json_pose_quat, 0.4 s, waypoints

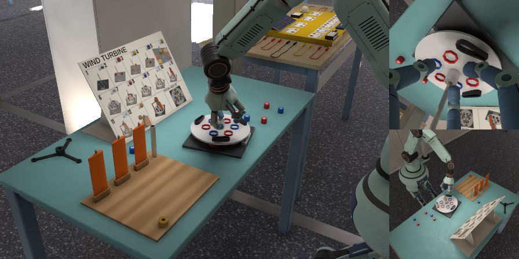R 466 -16 114, 6 -40 -91, 92 38 -11, 37, tips 0 -35 146, 19 11 146, -20 11 146. Base. Camera -2 970 713, 44 -75 -50, -86 -50 0
{"arm": {"position": [0.466, -0.016, 0.114], "rotation": [0.136, 0.534, 0.820, -0.155], "gripper": 0.037, "thumb": [0.000, -0.035, 0.146], "index": [0.019, 0.011, 0.146], "middle": [-0.020, 0.011, 0.146]}, "base": [0.000, 0.000, 0.000]}

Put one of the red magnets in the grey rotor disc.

{"arm": {"position": [0.441, -0.019, 0.117], "rotation": [0.064, 0.597, 0.796, -0.074], "gripper": 0.033, "thumb": [0.000, -0.025, 0.147], "index": [0.022, 0.013, 0.146], "middle": [-0.022, 0.012, 0.146]}}
